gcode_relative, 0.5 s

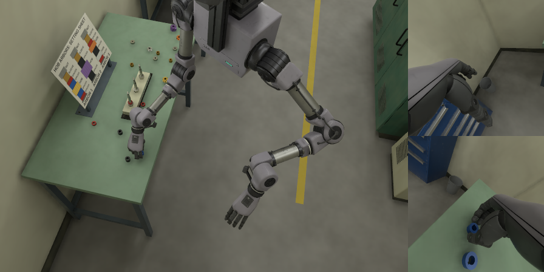R 437 -177 19, 0 0 -100, 82 57 0, 29, tips 15 25 124, 22 69 125, 5 69 125, -11 40 66, -27 38 59. L 408 432 305, 0 0 -100, -100 0 0, 96, tips 15 12 123, 26 -105 124, 5 -106 125, -16 -106 122, -40 -102 103. Base. Camera 854 604 1677, -38 -32 -87, -69 73 3

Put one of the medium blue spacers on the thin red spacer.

T1 G91 G1 X0.2 Y-0.2 Z-3.6 A0.0 B0.0 C0.0 S6.0
T1 M100 (thumb) -0.4 2.2 0.1
T1 M100 (index) -1.1 -5.9 0.0
T1 M100 (middle) 0.0 -5.1 -0.3
